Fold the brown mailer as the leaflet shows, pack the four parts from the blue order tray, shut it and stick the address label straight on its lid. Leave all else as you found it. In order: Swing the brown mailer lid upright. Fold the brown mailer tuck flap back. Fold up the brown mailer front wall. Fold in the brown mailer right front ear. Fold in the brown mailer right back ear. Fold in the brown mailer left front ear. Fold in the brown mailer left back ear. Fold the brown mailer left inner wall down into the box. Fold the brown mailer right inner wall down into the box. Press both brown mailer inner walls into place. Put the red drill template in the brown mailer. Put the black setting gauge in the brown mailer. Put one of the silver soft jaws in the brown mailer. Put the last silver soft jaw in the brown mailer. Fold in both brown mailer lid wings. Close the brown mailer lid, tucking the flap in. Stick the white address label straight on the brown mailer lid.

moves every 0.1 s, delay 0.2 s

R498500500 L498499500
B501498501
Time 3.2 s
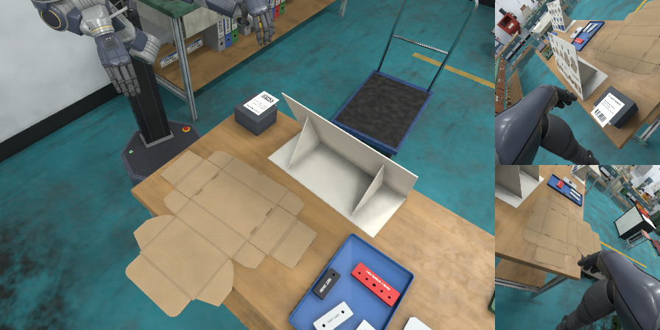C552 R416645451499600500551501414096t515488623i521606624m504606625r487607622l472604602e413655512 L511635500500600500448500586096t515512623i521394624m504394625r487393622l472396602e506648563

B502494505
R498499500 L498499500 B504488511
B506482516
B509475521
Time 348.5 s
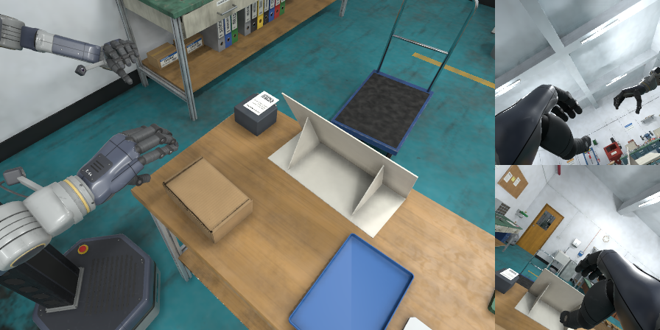C552 R459606342549571550550430551070t515505624i521590626m504590625r488590622l473591608e360618263 L428621430553514416492599511039t515480624i521426625m504426625r488425622l473423609e333620489

B499567425
B499566427
B499564428
B498562430
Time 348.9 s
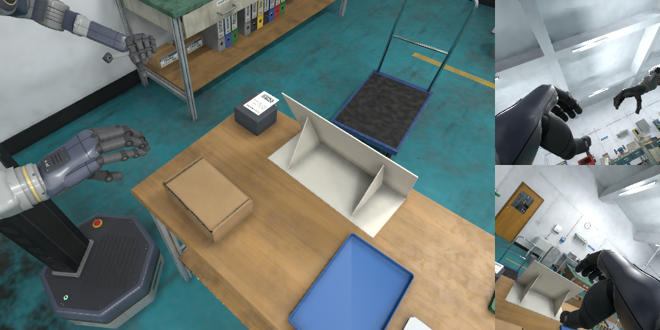C552 R447606343560571537560430538070t515505624i521590626m504590625r488590622l473591608e333618289 L437621435532514406495599513039t515480624i521426625m504426625r488425622l473423609e358620515

B498560433
B498557436
B499554440
B499550444
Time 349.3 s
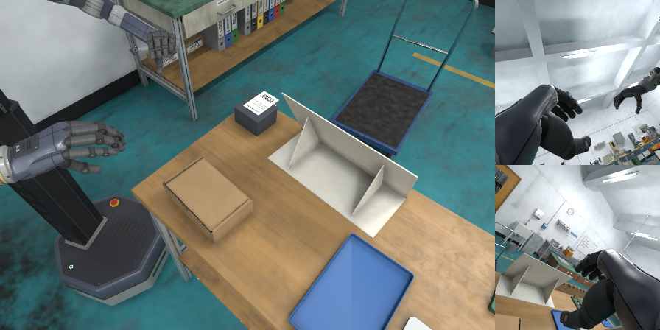C552 R437606346566571524567430524070t515505624i521590626m504590625r488590622l473591608e314618317 L447621439511513402498599513039t515480624i521426625m504426625r488425622l473423609e386620533

B498547448
B498543452
B498538457
B498533462
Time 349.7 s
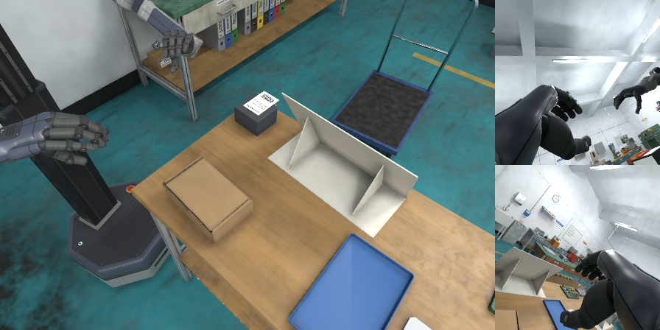C552 R430606350569571512570430512070t515505624i521590626m504590625r488590622l473591608e304618341 L455621439494514401500599514039t515480624i521426625m504426625r488425622l473423609e410620542

B498529468
B499524473
B499518479
B499513485
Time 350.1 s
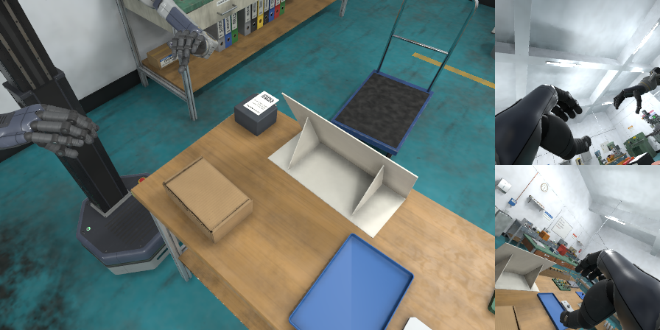C552 R425606354570571504571430505070t515505624i521590626m504590625r488590622l473591608e299618357 L460621439483513402501599513039t515480624i521426625m504426625r488425622l473423609e425620546

B499508491
L497499499 B500504496
B499504498
B498508496
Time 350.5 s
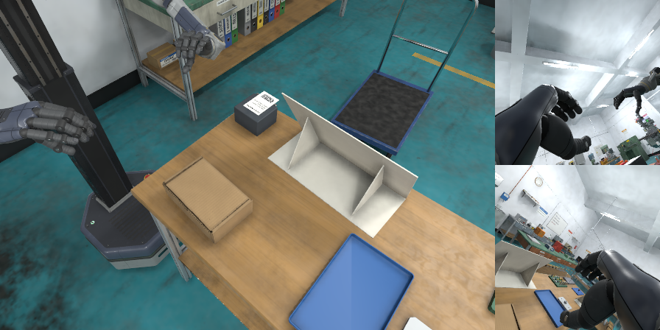C552 R423606355570571501571430502070t515505624i521590626m504590625r488590622l473591608e298618362 L462621439479513403502599513039t515480624i521426625m504426625r488425622l473423609e430620547

B497515493
B496522489
B495528486
B494533483
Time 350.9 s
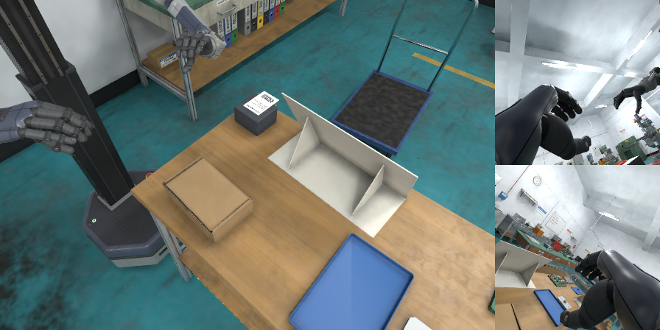C552 R423606356571571501571429500070t515505624i521590626m504590625r488590622l473591608e299618369 L463621440478514404502599514039t515480624i521426625m504426625r488425622l473423609e435620551

B493538481
B492543478
B491547476
B491551474
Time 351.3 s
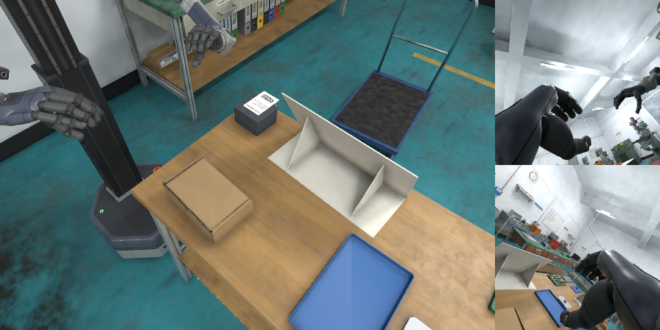C552 R425606367570571497571430497070t515505624i521590626m504590625r488590622l473591608e302618387 L470621448472514405503599513039t515480624i521426625m504426625r488425622l473423609e448620561

B491555472
B490559470
B489562468
B489564467
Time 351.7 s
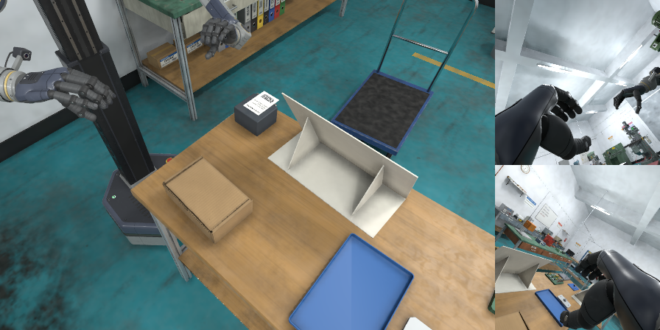C552 R428606382570571491570430491070t515505624i521590626m504590625r488590622l473591608e308618412 L480621459465514408504599513039t515480624i521426625m504426625r488425622l473423609e469620573

B489565467
B488566466
B488567466
B489567466
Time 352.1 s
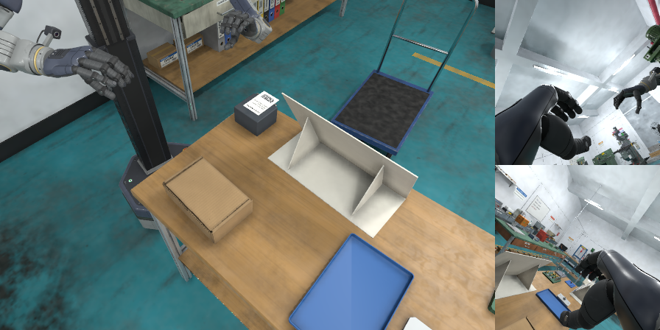C552 R435606399568571484569430484070t515505624i521590626m504590625r488590622l473591608e318618442 L494621471455514412505599512039t515480624i521426625m504426625r488425622l473423609e495620585

B489566466
B489565467
B489564468
B489561469
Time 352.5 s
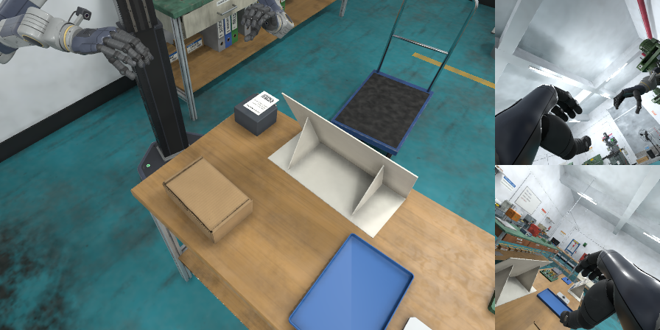C552 R443606416566571476567430476070t515505624i521590626m504590625r488590622l473591608e331618471 L510621481446514417507599512039t515480624i521426625m504426625r488425622l473423609e522620595

B490558470
B490555471
B491552473
B492547476
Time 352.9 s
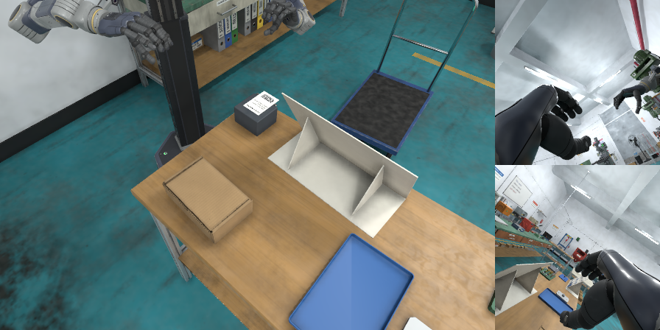C552 R452606431564571470564430470070t515505624i521590626m504590625r488590622l473591608e345618496 L525621489438513422508599511039t515480624i521426625m504426625r488425622l473423609e547620601

B492543479
B493538481
B494532483
B495526486
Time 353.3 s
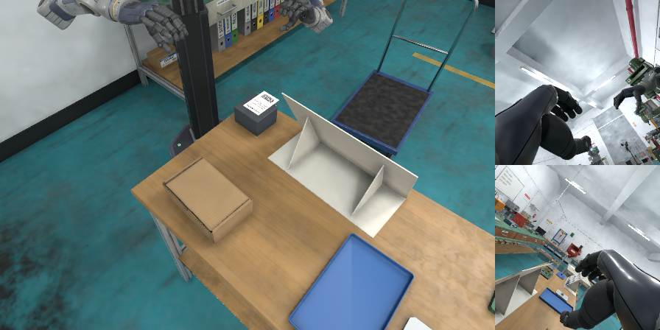C552 R461606442561571466562430465070t515505624i521590626m504590625r488590622l473591608e357618513 L537621494433513427508599511039t515480624i521426625m504426625r488425622l473423609e566620604

B496521489
B497515492
B498509496
hold
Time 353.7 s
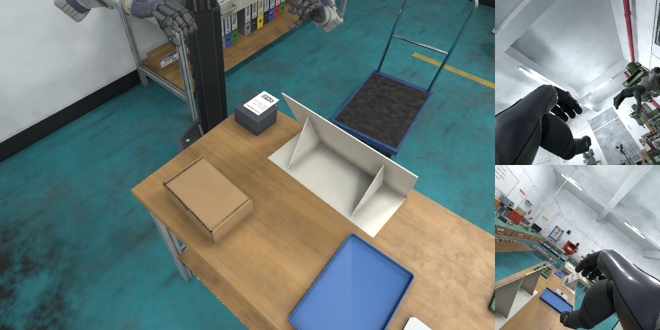C552 R465606447560571463561430463070t515505624i521590626m504590625r488590622l473591608e364618522 L543621497430513430509599510039t515480624i521426625m504426625r488425622l473423609e575620605

hold
hold
hold
hold
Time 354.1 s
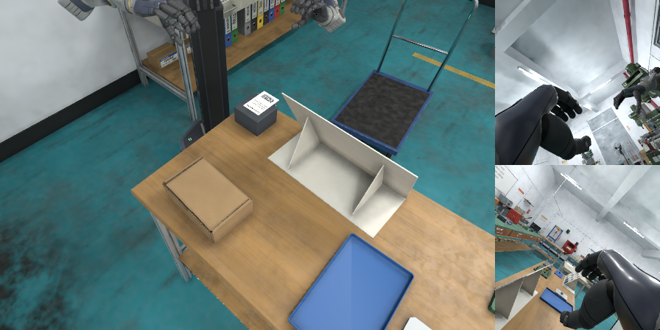C552 R465606448560571463560430463070t515505624i521590626m504590625r488590622l473591608e364618522 L544621497430514430509599510039t515480624i521426625m504426625r488425622l473423609e576620606

hold
hold
R499502501 L499502501
R499507501e500507499 L499507501e500507499
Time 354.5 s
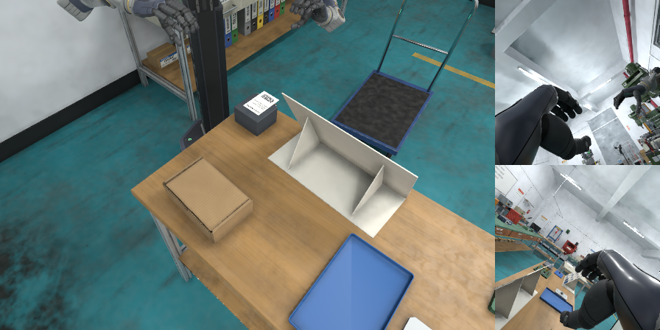C552 R465606448560571463560430463070t515505624i521590626m504590625r488590622l473591608e364618522 L544621497430514430509599510039t515480624i521426625m504426625r488425622l473423609e576620606

R499512501e500513498 L499512501e501513500
R500515501e500517498 L500515501e501517500
R500519501e500519499 L500519501e500520499
R500523501e501522501 L500523501e499523498
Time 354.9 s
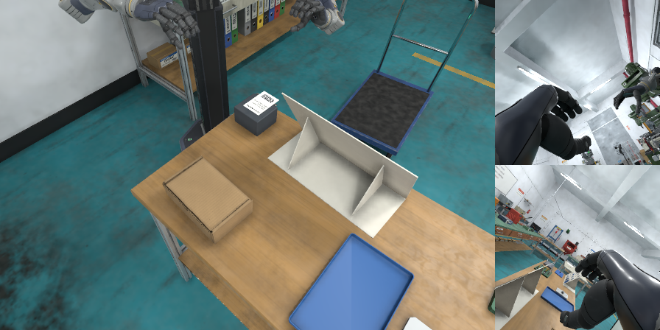C552 R465610448560571463560430463070t515505624i521590626m504590625r488590622l473591608e365624522 L544625497430514430509599510039t515480624i521426625m504426625r488425622l473423609e576625606

R499525501e502524503 L499525501e499523498
R499522501e501522501 L499522501e500521499
R499521501e500521500 L499521501e501521499
R499520501e500521499 L499521501e501521499
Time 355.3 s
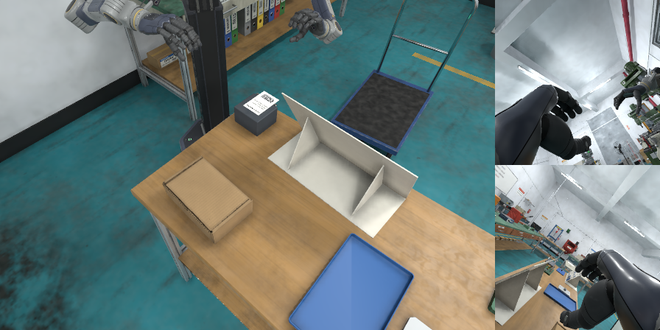C552 R465621448560571463560430463070t515505624i521590626m504590625r488590622l473591608e365634523 L544636497430513430509599510039t515480624i521426625m504426625r488425622l473423609e576635605

R499520501e500521499 L500521501e500521499
R500520501e500521499 L500520501e500521499
R500519501e500520499 L499519501e500520500
R499520501e500520500 L499519501e500520499
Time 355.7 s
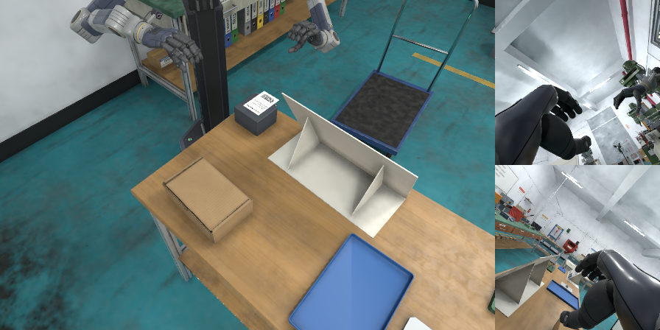C552 R465630448560571463560430463070t515505624i521590626m504590625r488590622l473591608e365643523 L544645497430514430509599510039t515480624i521426625m504426625r488425622l473423609e576644605

R499519501e500519500 L500519501e500520499
R500518501e500519499 L500518501e501519499
R500517501e500518498 L499518501e501519500
R499519501e500519499 L499519501e500520500
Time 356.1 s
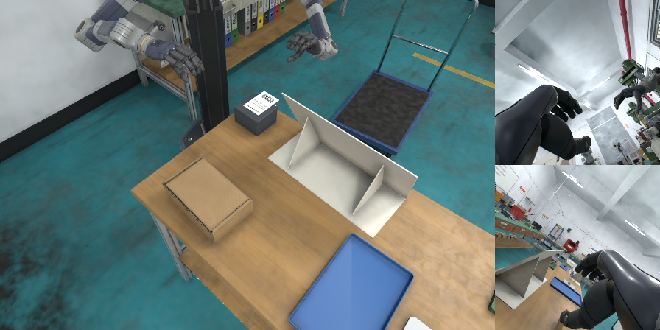C552 R465639448560571463560430463070t515505624i521590626m504590625r488590622l473591608e365652523 L544654497430513430509599510039t515480624i521426625m504426625r488425622l473423609e576653605

R499520501e500521500 L500520501e500521499
R499521501e500521500 L500520501e500521499
R500520501e500520499 L499520501e500520499
R500519501e500519499 L499519501e500520500
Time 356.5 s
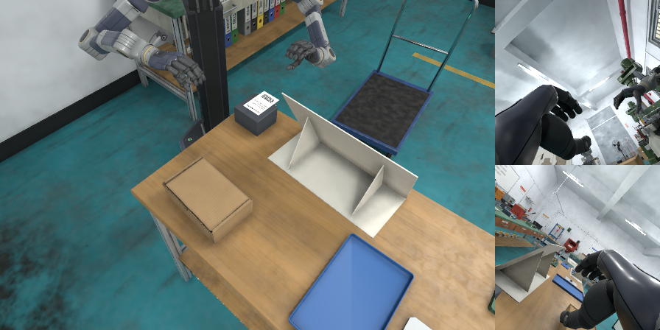C552 R465648448560571463560430463070t515505624i521590626m504590625r488590622l473591608e365661523 L544663497430514430509599510039t515480624i521426625m504426625r488425622l473423609e576662605

R500519501e500520500 L500519501e500520499
R499518501e500519499 L500518501e501519500
R499519501e500520499 L499519501e501520500
R500520501e500521500 L499521501e500521499
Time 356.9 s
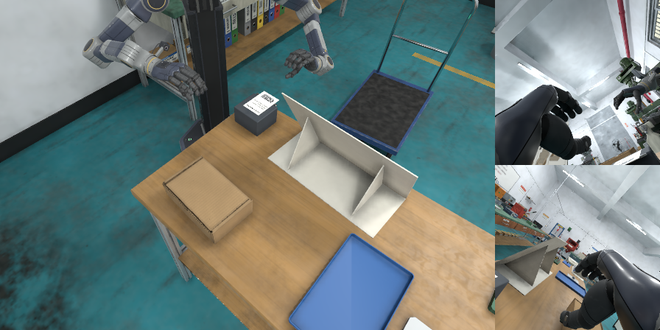C552 R465657448560571463560430463070t515505624i521590626m504590625r488590622l473591608e365670523 L544672497430514430509599510039t515480624i521426625m504426625r488425622l473423609e576671605

R500519501e500519499 L500519501e500520499
R500516501e499517498 L500516501e501518500
R499512501e498515496 L499512501e502517501
R499508502 L499508501
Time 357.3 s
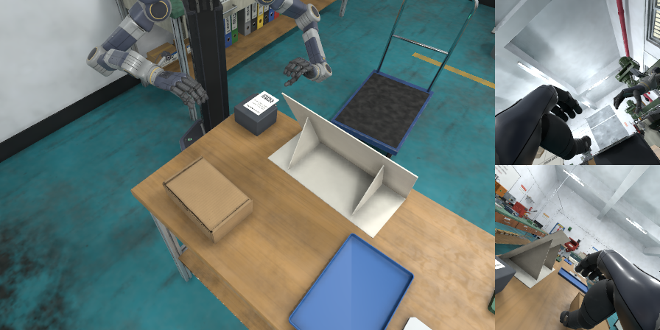C552 R465665448560571463560430463070t515505624i521590626m504590625r488590622l473591608e365678523 L544681497430514430509599510039t515480624i521426625m504426625r488425622l473423609e576680605

L500503501
hold
hold
hold
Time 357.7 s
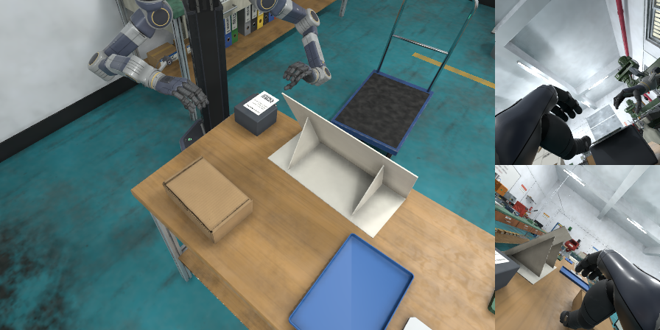C552 R465668448560571463560430463070t515505624i521590626m504590625r488590622l473591608e364681523 L544683497430514430509599510039t515480624i521426625m504426625r488425622l473423609e576682605

R500500500 L491506495499500501500t500498500i500501500m500501500r500501500l500502500
L483512490497499502500t500493499i500503500m500502500r500503500l500503500
L481513489497499503500t500497500i500501500m500501500l500503500
L482511491497499503500t501491498i500505499m500503499l500503500
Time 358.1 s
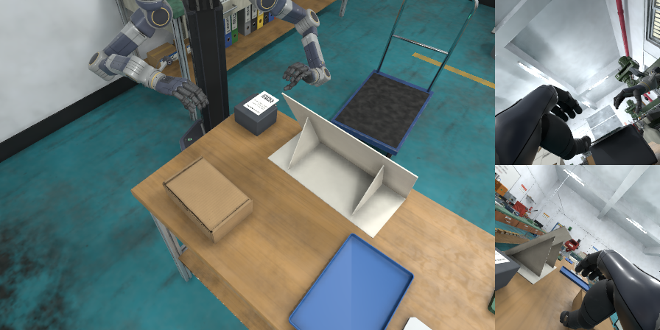C552 R465668448560571463560430463070t515505624i521590626m504590625r488590622l473591608e365681522 L541685496430512430508599509038t515480624i521427625m504426625r488426622l473424609e574686603

L485507492t500499500i500501500m500501500r500501500
L488503493499500501500t500495499i500504499m500502499r500502500
L489501493499500501500t499502501i500499500m500500501l500501500
L489500492t500497500i500502500m500501500l500501500
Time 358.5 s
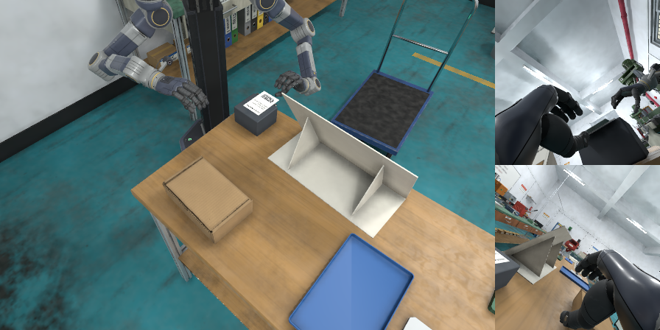C552 R465668448560571463560430463070t515505624i521590626m504590625r488590622l473591608e365681522 L534689491430507429504600505029t516473623i521430625m504428625r488428622l473427609e571691599

L491500492t500502501i500498501m500499501l500501500
L493500492t500495499i500502500m500502499r500501500l500502500
L494501492499500500500t500501500i500499500m500501500
L496500493t500495499i500503499m500502499l500501500
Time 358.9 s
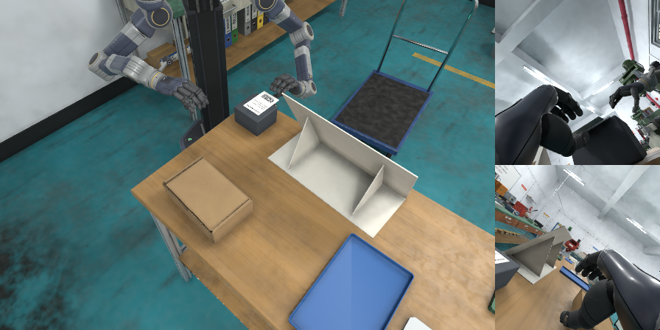C552 R465668448560571463560430463070t515505624i521590626m504590625r488590622l473591608e365681522 L529689487430506429503600505028t515473624i521430625m504429625r488430622l473428609e570693595

L498499497t500502500i500499500m500499500
Lt500497500i500502500m500501500
Lt500494499i500503500m500501500
Lt501492498i500504499
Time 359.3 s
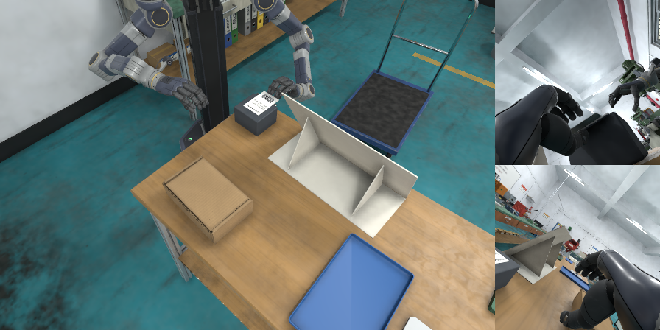C552 R465668448560571463560430463070t515505624i521590626m504590625r488590622l473591608e365681522 L528690485430505429503600504025t515470623i521432625m504430625r488431622l473429609e570694593

L500500501500500501500t500501501i500501500m500503500r500504500l500504500
L499500500i500502501m500504501r500505500l500505500
Lt499504502i500501501r500505500l500505500
Li500503501m500504501r500503500
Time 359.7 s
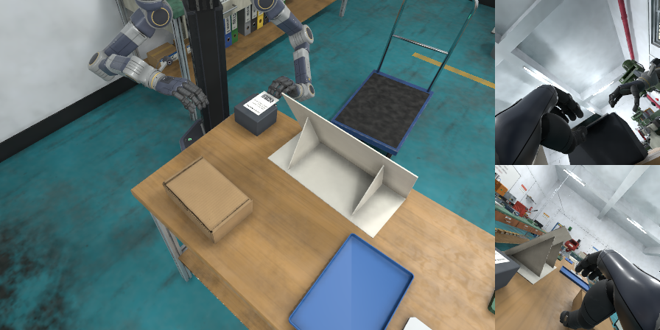C552 R465668448560571463560430463070t515505624i521590626m504590625r488590622l473591608e365681522 L528690485430505429503600504018t516466623i521435624m504432625r488433622l473431609e569694593

Lt500497499i500501499m500501499r500504500l500504500
Lt500498500i500503500m500504499
Lt500497500i500505500m500506500r500505500l500505500
Li500503501m500504501r500505500l500505500
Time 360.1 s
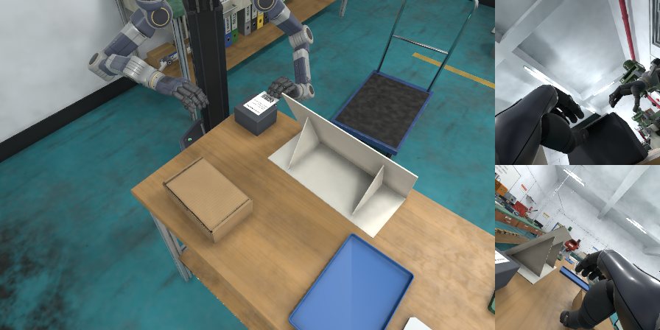C552 R465668448560571463560430463070t515505624i521590626m504590625r488590622l473591608e365681522 L528690485430505429502600504016t515467624i521437625m504436625r488438622l472436609e569694593

Lt500497500i500505500m500505500r500505500l500505500
Lt500496501i500506500m500506500r500505500l500505500
Li500506500r500505500l500505500
Lt500496500i500506500m500505500r500505500l500504500
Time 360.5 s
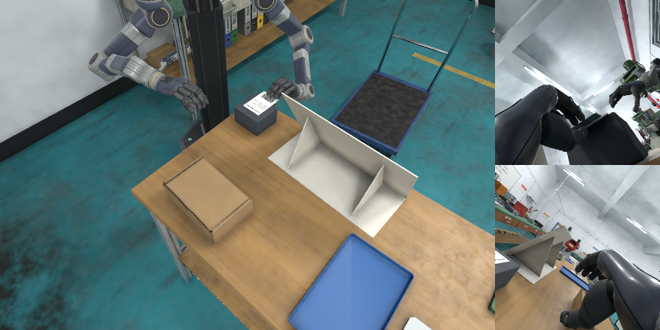C552 R465668448560571463560430463070t515505624i521590626m504590625r488590622l473591608e365681522 L528690485430505429502600504008t515465624i521442626m504442626r488444622l472442609e569694593

Lt500494499m500504499
Lt501490497i500506498r500502499
Lt501484494i499509496m500504498r500503498l500504500
Lt502478491i499511495m500506497r500504498
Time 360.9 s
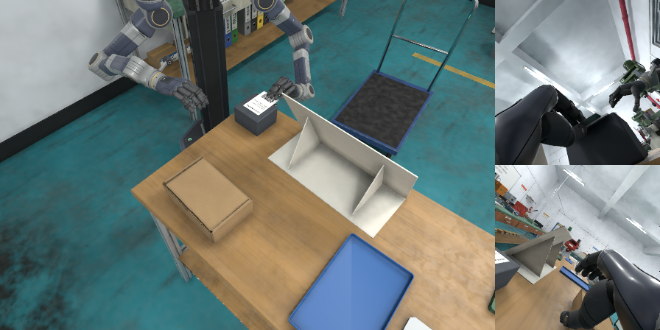C552 R465668448560571463560430463070t515505624i521590626m504590625r488590622l473591608e365681522 L528690485430505429502600504000t515461625i521448626m504447626r488448622l472447609e569694593

Li499511495
Li499512495m501506497
hold
hold
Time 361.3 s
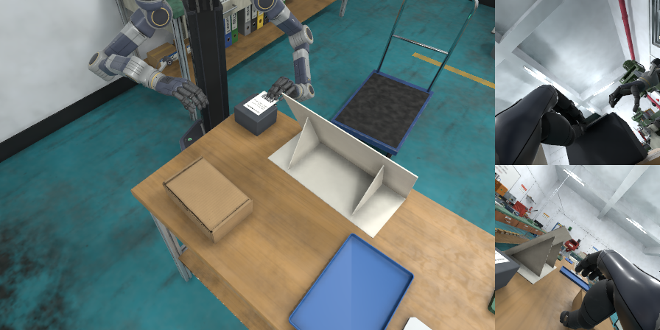C552 R465668448560571463560430463070t515505624i521590626m504590625r488590622l473591608e365681522 L528690485430505429503600504000t515458624i521448626m503448625r487449622l472450609e569694593

L500498501
L500496501501500499500
L500493502
L500492502501500499500
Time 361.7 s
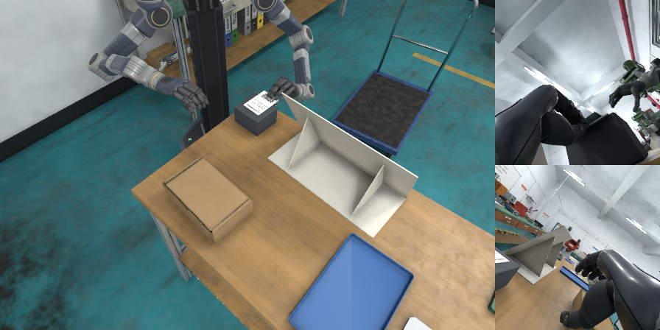C552 R465668448560571463560430463070t515505624i521590626m504590625r488590622l473591608e365681522 L528689485430505429503600504000t515458624i520448626m505448625r487449621l472451609e570694593

L501490501
L501488501
L501484502
L502480503501500499500
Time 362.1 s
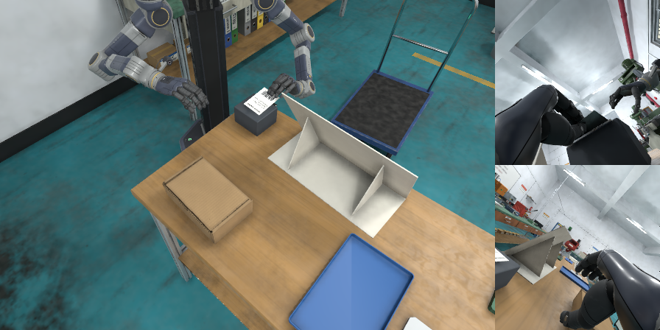C552 R465668448560571463560430463070t515505624i521590626m504590625r488590622l473591608e365681522 L528686485430507429504600505000t515458624i520448626m505449625r487450621l472451609e571692594

L502478503
L501478503
L500486503
L500495502
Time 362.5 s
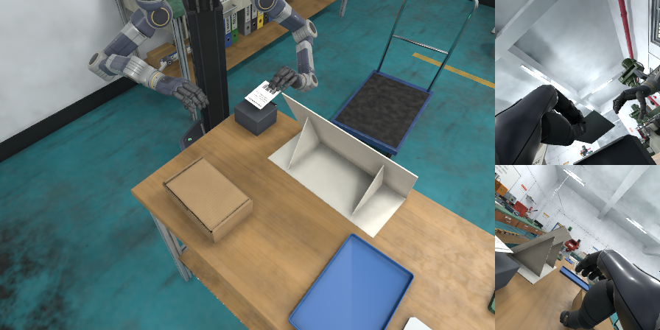C552 R465668448560571463560430463070t515505624i521590626m504590625r488590622l473591608e365681522 L529677486430508429505600507000t515458624i520448626m505449625r487450621l472451609e574689597

hold
hold
R496499500499505499500e503509505 L496484504500494499500
R493498499497510498500 L491470506501488498500
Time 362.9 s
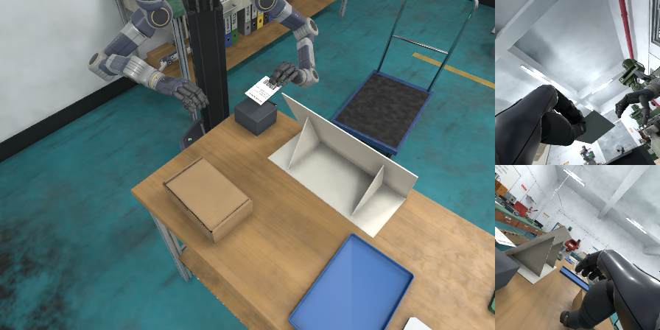C552 R465668448560571463560430463070t515505624i521590626m504590625r488590622l473591608e365681522 L529675486430508429505600507000t515458624i520448626m505449625r487450621l472451609e574688597

R493497500496511497500 L490473505501486498500
R493498500496511497500 L491483502501486498500
R494498498497511498500 L492490499501485498500
R495498497497511498500 L492493498501486498500
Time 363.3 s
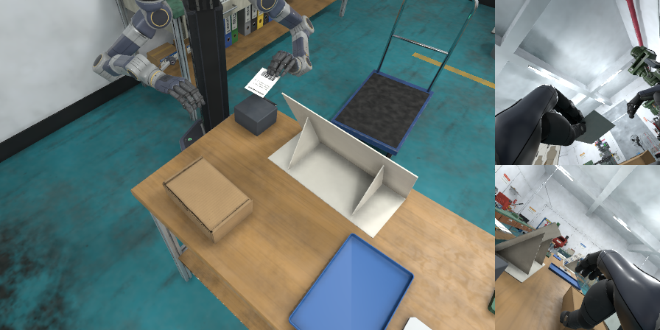C552 R462668447556567450551425457070t515505624i521590626m504590625r488590622l473591608e367687528 L526664487446511417506599509000t515458624i520448626m505449625r487450621l472451609e569690605

R495498497497511498500 L492494498502486498500
R494498498496512498500 L492494498502486497500
R493497499496512497500 L492494498501486497500
R493497499497511497500 L492495497501486498500
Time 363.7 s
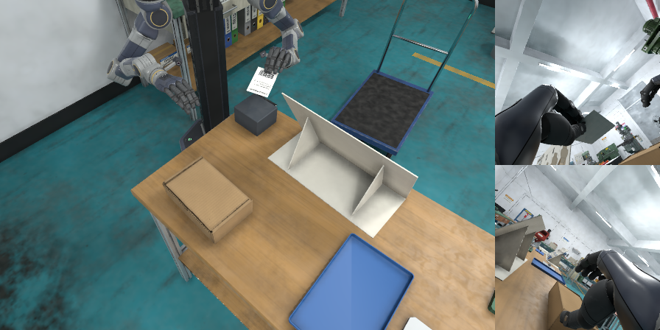C552 R459667445548562438541422453070t515505624i521590626m504590625r488590622l473591608e378698534 L523662485466515407508599514000t515458624i520448626m505449625r487450621l472451609e558697609

R493498499497511498500 L492496495501486498500
R493499498497511498500 L492497495501487498500
R495498498497510498500 L493497495502488498500
R496498498497510498500 L493497495502489498500t501480491i500514494r501501500
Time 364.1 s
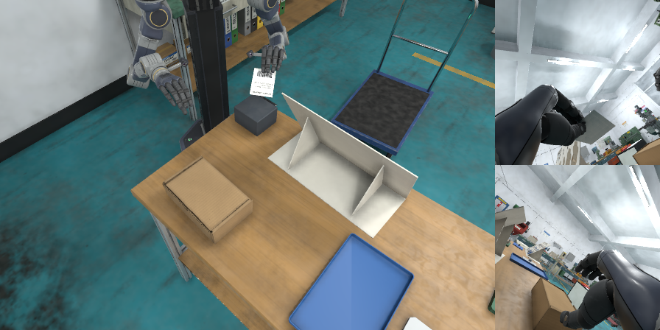C552 R456666443539557428529418451070t515505624i521590626m504590625r488590622l473591608e393708541 L521660483487517402507598517000t515458624i520448626m505449625r487450621l472451609e541705608

R496498499497509499500 L494498495501490498500
R497498500498507499500 L495499496501492499500
R497499500498505499500 L495499496501493499500
R497499499498505499500 L495499496501494499500
